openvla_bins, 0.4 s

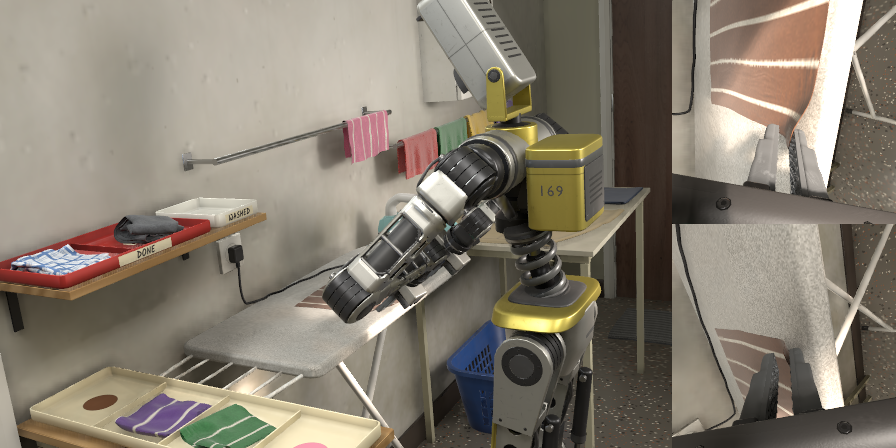R 222 126 1953, -55 61 56, 64 75 -19, 13. L 100 184 1770, -48 58 66, 57 78 -27, 12. Base. Camera 1513, -10 -97 -24

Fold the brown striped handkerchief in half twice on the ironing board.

135 127 130 128 128 127 29 130 128 121 127 128 127 34 128 128 128
